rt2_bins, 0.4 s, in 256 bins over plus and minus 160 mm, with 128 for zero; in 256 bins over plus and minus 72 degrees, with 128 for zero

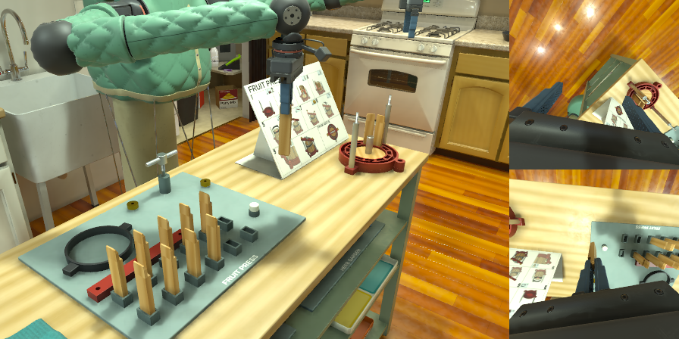R 849 -312 293, 1 0 -100, 35 -94 1, 5. L 810 492 363, 0 0 -100, 51 -86 0, 110. Base. Camera 1397 -1096 615, -57 69 -45, 77 63 0

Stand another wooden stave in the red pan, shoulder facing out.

0 124 211 147 128 128 143 255 128 128 128 128 128 128 0 128 128 128
